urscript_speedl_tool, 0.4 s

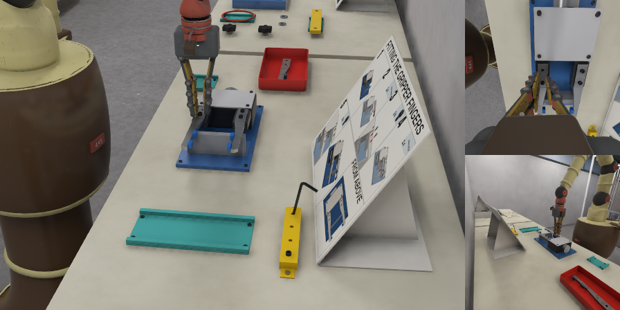R -79 601 1257, 0 100 0, 100 -1 -8, 14. Base. Camera 691, -1 50 86, 100 1 0

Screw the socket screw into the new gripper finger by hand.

speedl(in_tool([-0.004, -0.009, 0.002, 0.00, 0.01, -1.78]), a=5)
rq_move(228)
set_base([0.000, 0.000, 0.000])
